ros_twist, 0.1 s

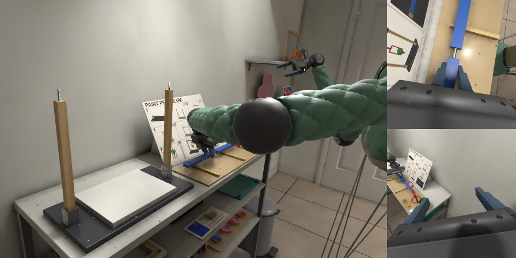R 574 -518 407, 84 43 -34, 54 -76 36, 110. L 756 137 43, -10 -49 -87, -98 21 0, 25. Base. Camera 379 1115 465, 41 -87 -28, -90 -44 6

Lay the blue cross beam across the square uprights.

right_twist: {linear: {x: 0.004, y: -0.001, z: -0.002}, angular: {x: 0.00, y: 0.00, z: 0.00}}
right_gripper: {position: 0.110}
left_twist: {linear: {x: -0.031, y: 0.052, z: 0.213}, angular: {x: 0.00, y: 0.00, z: 0.00}}
left_gripper: {position: 0.014}
cmd_vel: {linear: {x: 0.000, y: 0.000}, angular: {z: 0.00}}
